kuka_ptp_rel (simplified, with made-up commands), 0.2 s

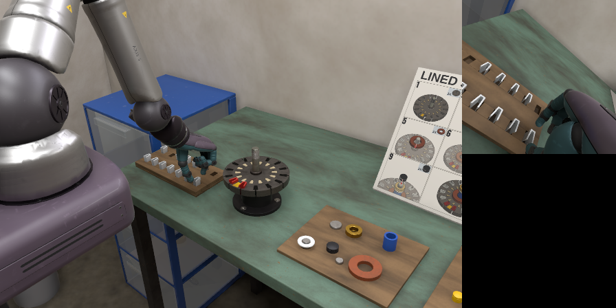R joints -38 57 -16 120 13 -28 20, 465 139 46, 0 0 -100, 100 -1 0, 15, tips 15 26 124, 15 69 125, 7 44 74, -10 41 66, -21 39 60. Torso joints 825. Base. Camera -128 -538 592, 64 60 -48, 66 -75 -6

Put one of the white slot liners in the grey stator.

PTP_REL {A1 0.15, A2 0.94, A3 0.24, A4 -0.37, A5 0.09, A6 -0.59, A7 0.12}
GRIP(15.0)
